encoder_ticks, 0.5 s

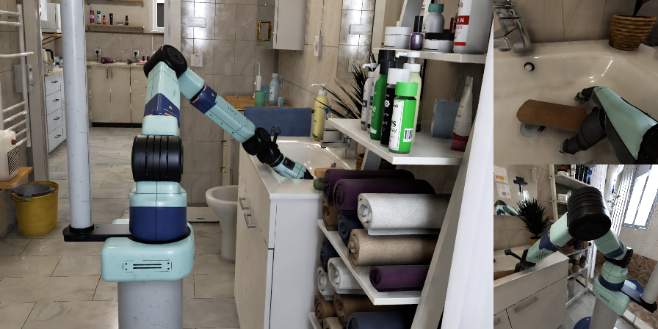R joints -89 57 -51 100 6 7 104, 480 431 -24, 29 48 -83, 84 -53 -2, 88, tips 15 -5 124, 24 98 125, 6 99 125, -10 41 66, -21 39 59. Camera 84 -1227 472, 12 96 -25, 99 -12 4
1035,2701,1464,3191,2112,2130,3237,88,15,-5,124,24,98,125,6,99,125,-10,41,66,-21,39,59

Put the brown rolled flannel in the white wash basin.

978,2590,1398,3234,2058,2176,3224,88,15,-5,124,24,98,125,6,99,125,-10,41,65,-21,40,60
